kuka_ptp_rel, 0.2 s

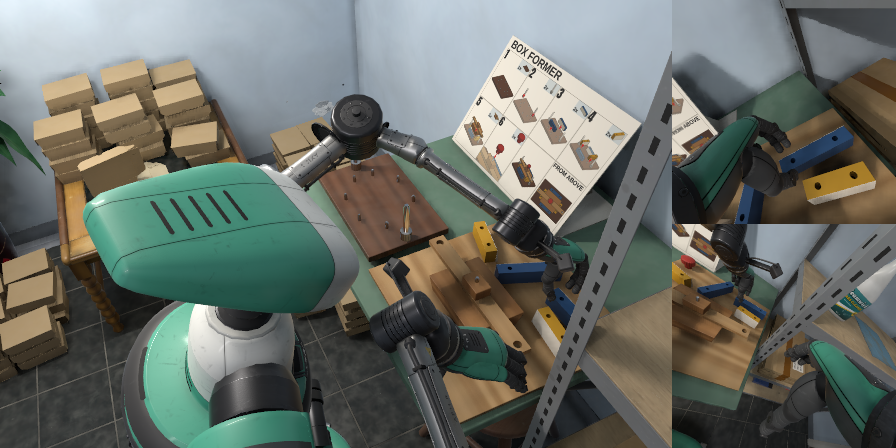R joints 115 52 -67 142 81 -103 85, 380 -104 1006, 0 0 -100, 100 0 0, 96, tips 15 -12 123, 21 106 124, 4 106 125, -13 107 122, -28 104 102. L joints -57 147 64 92 70 -55 84, 654 95 866, 3 -17 -98, -98 -21 0, 34, tips 16 -23 124, 23 -72 125, 6 -71 125, -10 -40 66, -22 -39 60. Torso joints 155. Base. Camera 165 -477 1743, 9 70 -71, 98 -20 -8

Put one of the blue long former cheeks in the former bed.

R: PTP_REL {A1 0.11, A2 -0.03, A3 0.10, A4 0.15, A5 0.15, A6 -0.11, A7 0.17}
L: PTP_REL {A1 0.13, A2 -0.22, A3 -0.06, A4 0.31, A5 -0.11, A6 0.00, A7 0.11}
L: GRIP(33.9)
